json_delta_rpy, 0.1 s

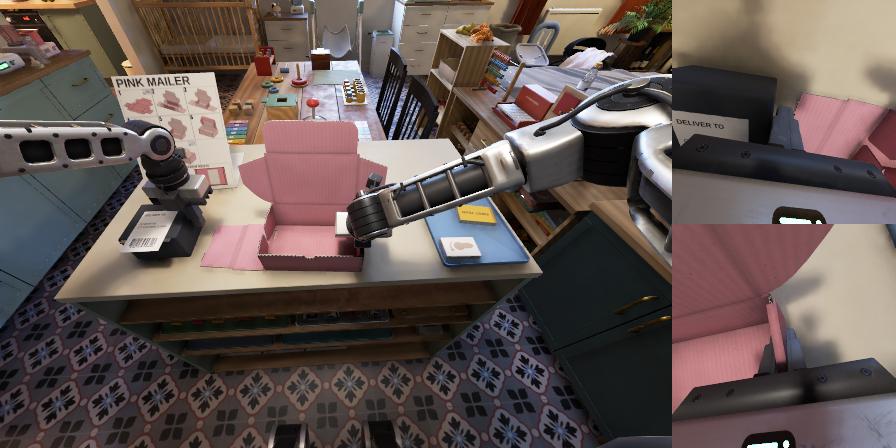R 491 -69 27, 56 -2 -83, -5 -100 0, 9. L 516 314 47, 0 0 -100, -5 -100 0, 0. Base. Camera 117 -3 478, 66 -2 -75, -3 -100 0

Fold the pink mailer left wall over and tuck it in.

{"right": {"grip": 0.00}, "left": {"position": {"x": -2.0, "y": -0.7, "z": -9.8}}}
